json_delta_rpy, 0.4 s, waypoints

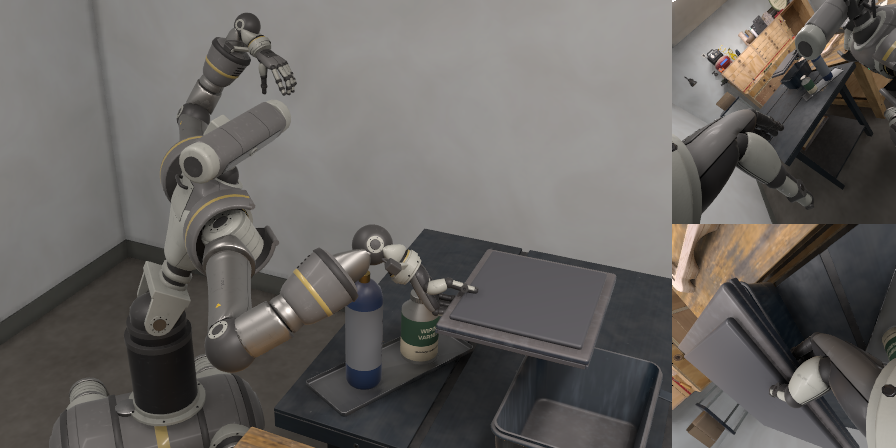R 533 -626 277, 87 -49 8, 3 -11 -99, 15, tips 12 24 104, 17 51 105, 3 51 105, -11 51 102, -23 51 91. L 445 362 377, 7 -19 -98, -36 91 -21, 81, tips 13 10 103, 18 -89 104, 3 -90 105, -11 -90 102, -24 -88 86. Camera -91 -1706 1049, 29 84 -45, 94 -33 -1

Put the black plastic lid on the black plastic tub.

{"right": {"position": {"x": 4.6, "y": -80.5, "z": -58.1}, "rotation": {"roll": -1.1, "pitch": -0.6, "yaw": -2.1}, "grip": 0.00, "thumb": {"thumb_x": 3.3, "thumb_y": 42.9, "thumb_z": -25.9}, "index": {"index_x": -0.2, "index_y": -26.0, "index_z": -13.1}, "middle": {"middle_x": 0.3, "middle_y": -12.4, "middle_z": -6.0}, "ring": {"ring_x": 1.3, "ring_y": -6.1, "ring_z": -1.8}, "little": {"little_x": -0.1, "little_y": -0.1, "little_z": 0.0}}, "left": {"position": {"x": -0.6, "y": 0.0, "z": 0.9}, "rotation": {"roll": 0.0, "pitch": -0.1, "yaw": 0.0}}}
